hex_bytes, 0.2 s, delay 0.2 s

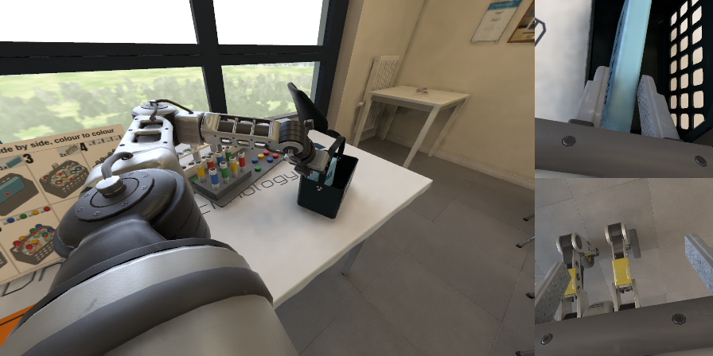R 369 144 -91, 0 100 0, 53 0 -85, 110. L 157 316 475, 49 74 46, 76 -11 -64, 29. Base. Head 58 36. Camera 1191, 0 59 81, 100 0 0

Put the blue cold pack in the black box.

8008008008008008000007FF7F9749800800800BCD800800800800800
